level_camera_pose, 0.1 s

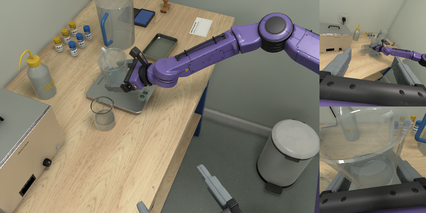R -152 769 765, -84 42 35, 32 -15 94, 92. L 24 443 194, -42 23 88, 86 -21 46, 94. Camera 851, 0 77 63, 100 0 0
R462692441416542535532485594092 L506611298458523588586479546094

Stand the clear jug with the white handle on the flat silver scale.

R462695444415542530533498595083
